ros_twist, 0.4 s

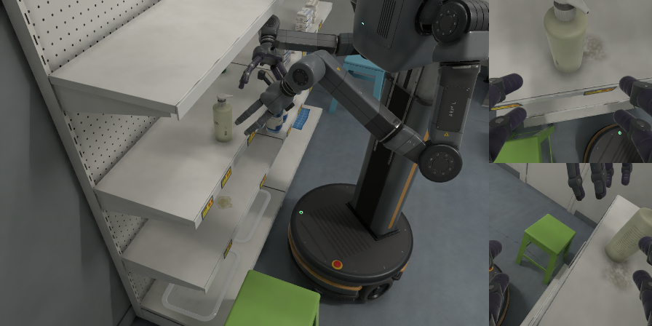R 386 -219 1012, 40 77 -50, 90 -24 35, 151, tips 22 -87 176, 22 87 176, -22 87 176, -22 -87 176. L 508 -45 1034, 36 -50 -79, -83 -56 -2, 109, tips 22 65 176, 22 -64 176, -22 -64 176, -22 64 176. Camera 933 890 1780, -28 -68 -68, -92 39 -1

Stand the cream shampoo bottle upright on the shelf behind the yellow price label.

right_twist: {linear: {x: 0.000, y: 0.000, z: 0.000}, angular: {x: 0.00, y: 0.00, z: 0.00}}
right_gripper: {position: 0.151}
right_thumb: {thumb_x: 0.000, thumb_y: 0.000, thumb_z: 0.000}
right_index: {index_x: 0.000, index_y: 0.000, index_z: 0.000}
right_middle: {middle_x: 0.000, middle_y: 0.000, middle_z: 0.000}
right_ring: {ring_x: 0.000, ring_y: 0.000, ring_z: 0.000}
left_twist: {linear: {x: -0.079, y: 0.099, z: 0.012}, angular: {x: 0.00, y: 0.00, z: 0.00}}
left_gripper: {position: 0.110}
left_thumb: {thumb_x: 0.000, thumb_y: 0.000, thumb_z: 0.000}
left_index: {index_x: 0.000, index_y: 0.000, index_z: 0.000}
left_middle: {middle_x: 0.000, middle_y: 0.000, middle_z: 0.000}
left_ring: {ring_x: 0.000, ring_y: 0.000, ring_z: 0.000}
